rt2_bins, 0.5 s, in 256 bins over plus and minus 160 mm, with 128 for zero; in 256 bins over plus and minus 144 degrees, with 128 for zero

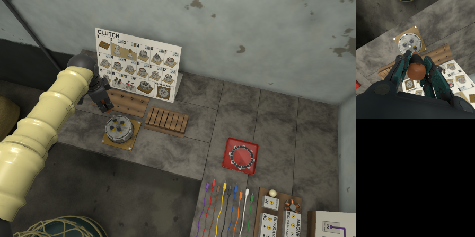R 806 -140 271, 1 3 -100, 57 82 3, 31. Base. Camera 543 -580 1071, 37 17 -91, 41 -91 0

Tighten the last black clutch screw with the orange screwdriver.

0 125 128 130 128 128 80 255 128 128 128
